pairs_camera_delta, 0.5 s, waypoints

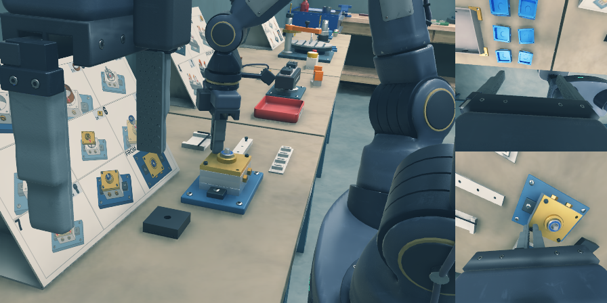R -21 -11 920, -9 92 39, 25 40 -88, 7. L -73 8 290, -7 93 36, 27 -33 90, 110. Base. Camera 402, 7 -93 -36

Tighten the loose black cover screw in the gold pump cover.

R: position x=-2 y=-1 z=+0 rotation rx=+0.0 ry=+5.5 rz=+2.4 grip=+15 | L: position x=+0 y=+0 z=+0 | base forward=+0 left=+0 turn_left=+0.0
